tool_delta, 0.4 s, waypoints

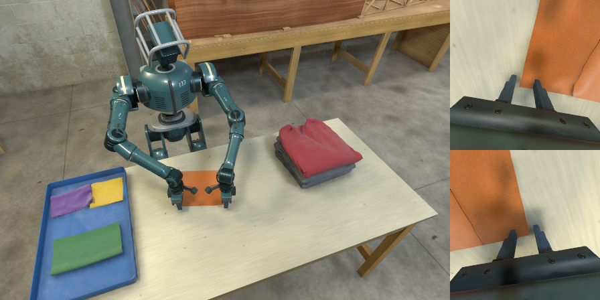R -220 1125 768, 0 100 3, 4 3 -100, 35. L 5 1125 778, -1 100 3, -4 -3 100, 36. Base. Camera 1938, 0 70 71, 100 0 0

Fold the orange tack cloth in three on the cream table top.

R499497504500499500494 L500504504500500500495 B500500500
